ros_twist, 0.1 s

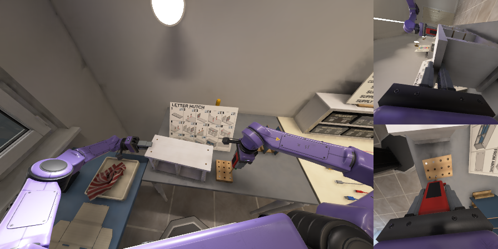R 351 -304 189, 0 0 -100, 95 -30 0, 46. L 531 119 164, -24 -97 0, 0 0 -100, 16. Base. Head -10 48. Camera 127 -14 755, 66 -12 -74, -17 -98 0

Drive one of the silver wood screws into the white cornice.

right_twist: {linear: {x: 0.000, y: 0.000, z: 0.000}, angular: {x: 0.00, y: 0.00, z: 0.00}}
right_gripper: {position: 0.036}
left_twist: {linear: {x: 0.000, y: 0.000, z: 0.000}, angular: {x: 0.00, y: 0.00, z: 0.00}}
left_gripper: {position: 0.000}
cmd_vel: {linear: {x: 0.000, y: 0.000}, angular: {z: 0.00}}
head: {pan: 0.00, tilt: 0.00}
